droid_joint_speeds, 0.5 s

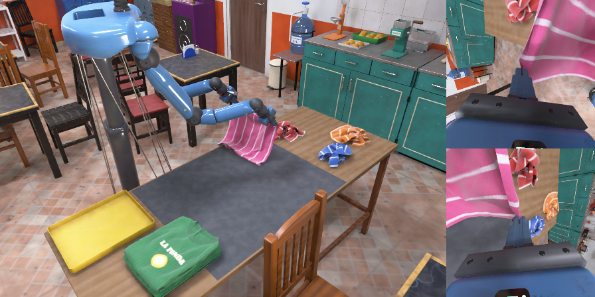R joints 16 25 78 25 -68 54, 709 -301 1037, 63 23 -74, 70 23 67, 2. L joints -34 19 91 -33 -82 140, 605 1 1056, 64 21 -74, -70 -24 -67, 2. Torso joints 816. Base. Camera -120 -1742 1981, 28 78 -56, 93 -36 -3

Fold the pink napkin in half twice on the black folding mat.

[-0.10, 0.27, -0.75, 0.06, 0.49, -0.15, 0.97, 0.15, 0.13, -0.51, 0.00, 0.42, 0.09, 1.00, 0.000, 0.000, 0.000, 0.000]
